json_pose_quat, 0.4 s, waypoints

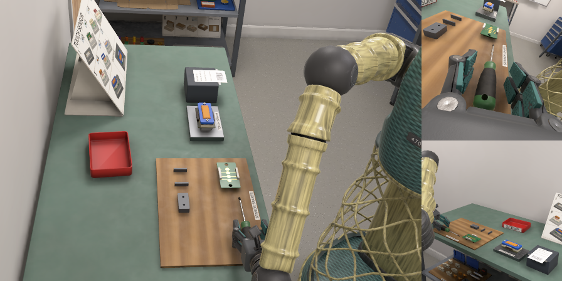R 708 -116 48, -52 -78 -35, -83 56 0, 61. Base. Camera 1433 438 1066, -54 -55 -63, -76 64 10
{"arm": {"position": [0.708, -0.116, 0.048], "rotation": [0.505, 0.386, -0.724, 0.270], "gripper": 0.061}, "base": [0.000, 0.000, 0.000]}

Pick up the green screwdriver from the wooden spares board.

{"arm": {"position": [0.709, -0.116, 0.039], "rotation": [0.503, 0.386, -0.724, 0.270]}, "base": [0.000, 0.000, 0.001]}
